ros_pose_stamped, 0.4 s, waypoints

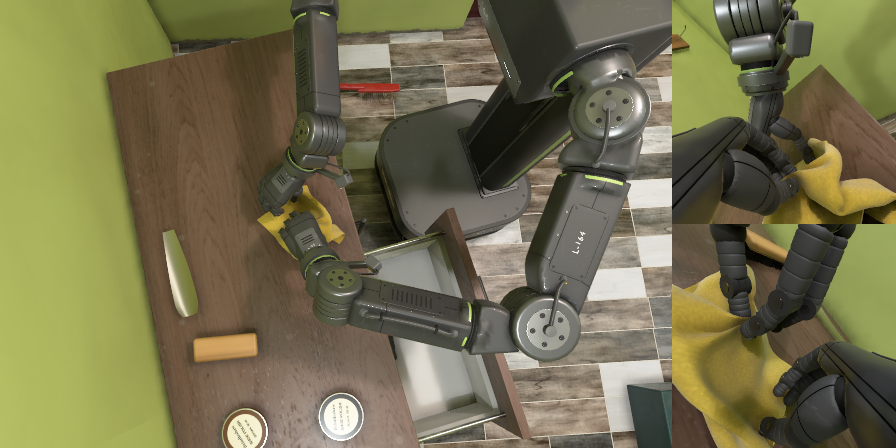R 548 134 813, 0 0 -100, 92 39 0, 20, tips 14 23 105, 18 57 105, 3 56 105, -10 57 102, -23 59 91. L 523 204 863, 6 -27 -96, -20 94 -28, 0, tips 13 -38 102, 18 -50 105, 3 -47 104, -10 -44 102, -23 -45 92. Camera 528 391 1719, -7 -21 -98, -96 27 1
right_pose: {position: {x: 0.5475, y: 0.1335, z: 0.8134}, orientation: {x: -0.554, y: -0.833, z: -0.001, w: 0.001}}
right_gripper: {position: 0.0205}
right_thumb: {thumb_x: 0.0137, thumb_y: 0.0233, thumb_z: 0.1047}
right_index: {index_x: 0.0176, index_y: 0.0566, index_z: 0.1052}
right_middle: {middle_x: 0.0030, middle_y: 0.0562, middle_z: 0.1053}
right_ring: {ring_x: -0.0104, ring_y: 0.0569, ring_z: 0.1024}
right_little: {little_x: -0.0231, little_y: 0.0591, little_z: 0.0915}
left_pose: {position: {x: 0.5234, y: 0.2037, z: 0.8634}, orientation: {x: -0.103, y: 0.985, z: -0.141, w: 0.015}}
left_gripper: {position: 0.0000}
left_thumb: {thumb_x: 0.0135, thumb_y: -0.0378, thumb_z: 0.1022}
left_index: {index_x: 0.0179, index_y: -0.0495, index_z: 0.1051}
left_middle: {middle_x: 0.0029, middle_y: -0.0470, middle_z: 0.1040}
left_ring: {ring_x: -0.0104, ring_y: -0.0437, ring_z: 0.1024}
left_little: {little_x: -0.0234, little_y: -0.0451, little_z: 0.0921}

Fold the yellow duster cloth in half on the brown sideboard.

right_pose: {position: {x: 0.5551, y: 0.0940, z: 0.8096}, orientation: {x: -0.575, y: -0.818, z: -0.001, w: 0.000}}
right_gripper: {position: 0.0246}
right_thumb: {thumb_x: 0.0106, thumb_y: 0.0201, thumb_z: 0.1047}
right_index: {index_x: 0.0176, index_y: 0.0566, index_z: 0.1062}
right_middle: {middle_x: 0.0030, middle_y: 0.0582, middle_z: 0.1053}
right_ring: {ring_x: -0.0104, ring_y: 0.0568, ring_z: 0.1024}
right_little: {little_x: -0.0230, little_y: 0.0596, little_z: 0.0920}
left_pose: {position: {x: 0.5333, y: 0.1686, z: 0.8605}, orientation: {x: -0.092, y: 0.986, z: -0.137, w: 0.014}}
left_thumb: {thumb_x: 0.0138, thumb_y: -0.0453, thumb_z: 0.0992}
left_index: {index_x: 0.0173, index_y: -0.0412, index_z: 0.1019}
left_middle: {middle_x: 0.0031, middle_y: -0.0455, middle_z: 0.1032}
left_ring: {ring_x: -0.0104, ring_y: -0.0443, ring_z: 0.1024}
